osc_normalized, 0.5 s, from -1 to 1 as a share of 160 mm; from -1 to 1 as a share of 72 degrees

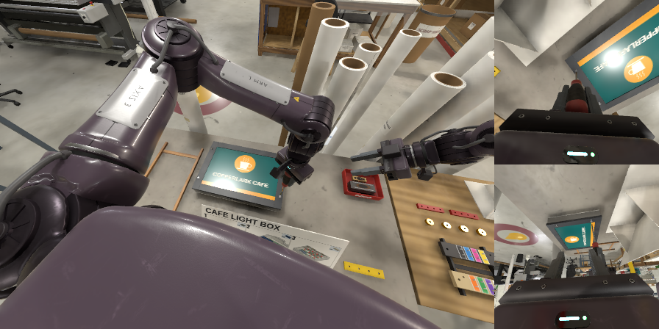R 517 -186 1175, -6 71 -71, -100 -8 1, 47. L 424 0 1106, 0 0 -100, 52 85 0, 29. Base. Head 23 57. Camera 121 24 1625, 49 21 -84, 39 -92 0

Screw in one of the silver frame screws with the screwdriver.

[0.000, 0.000, 0.000, 0.000, 0.000, 0.000, 0.15, -0.001, -0.001, -0.009, 0.002, 0.001, -0.001, 0.99, 0.000, 0.000, 0.000, 0.000, 0.000]
